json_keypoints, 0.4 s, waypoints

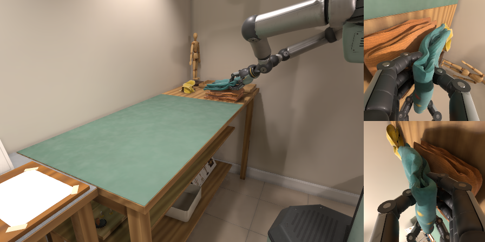R 692 -220 923, 73 43 -53, -53 -11 -84, 9, tips 0 -13 145, 23 13 147, 0 14 145, -23 14 148. L 666 -100 924, 85 -9 -52, 53 12 84, 5, tips 0 13 145, 23 -12 147, 0 -11 144, -23 -13 147. Base. Camera 8 1109 1207, 62 -70 -36, -75 -66 -1
{"right": {"points": [603.7, -271.4, 986.6, 699.6, -218.3, 935.7, 684.0, -221.6, 911.3], "thumb": [0.0, -12.9, 144.8], "index": [23.0, 12.8, 147.3], "middle": [0.0, 14.0, 145.0], "ring": [-23.0, 14.0, 147.7]}, "left": {"points": [564.6, -89.2, 986.9, 672.9, -98.9, 934.6, 659.4, -101.9, 913.3], "thumb": [0.0, 12.5, 145.1], "index": [23.0, -12.1, 146.6], "middle": [0.0, -10.6, 144.1], "ring": [-23.0, -13.2, 147.1]}, "base": [0.0, 0.0, 0.000]}

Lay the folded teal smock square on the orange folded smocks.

{"right": {"points": [593.0, -273.9, 976.5, 687.1, -221.3, 922.8, 676.6, -223.5, 905.9], "thumb": [0.0, 3.7, 136.9], "index": [23.0, 10.8, 146.3], "middle": [0.0, -1.6, 139.3], "ring": [-23.0, 10.8, 146.5]}, "left": {"points": [554.3, -92.1, 974.8, 661.5, -101.7, 920.8, 650.9, -104.0, 903.9], "thumb": [0.0, -3.7, 137.3], "index": [23.0, -10.5, 145.4], "middle": [0.0, 2.1, 139.2], "ring": [-23.0, -11.2, 147.2]}, "base": [0.0, -0.1, 0.000]}
